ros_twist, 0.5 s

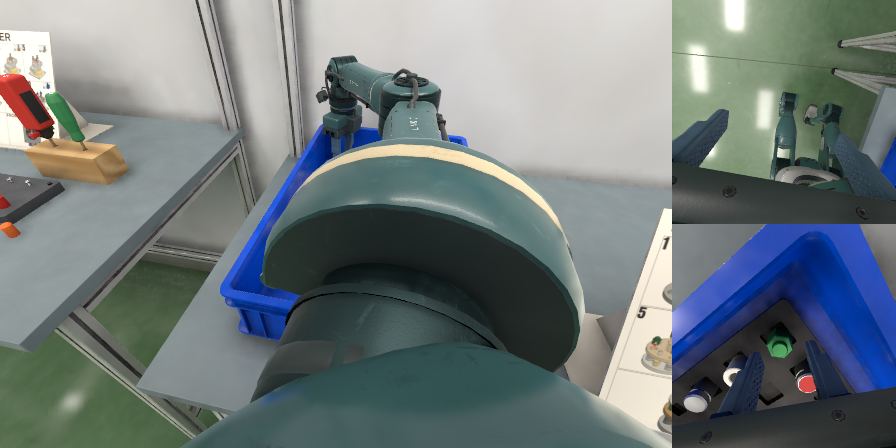R 264 -782 74, 0 -1 -100, -31 -95 1, 44. L 353 221 407, 0 0 -100, 0 -100 0, 110. Base. Head -72 42. Camera 55 -79 475, 23 -71 -67, -95 -31 0

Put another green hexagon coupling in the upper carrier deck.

right_twist: {linear: {x: 0.002, y: 0.008, z: -0.066}, angular: {x: 0.02, y: -0.01, z: 0.15}}
right_gripper: {position: 0.004}
left_twist: {linear: {x: 0.000, y: 0.000, z: 0.000}, angular: {x: 0.00, y: 0.00, z: 0.00}}
left_gripper: {position: 0.110}
cmd_vel: {linear: {x: 0.000, y: 0.000}, angular: {z: 0.000}}
head: {pan: 0.00, tilt: 0.00}
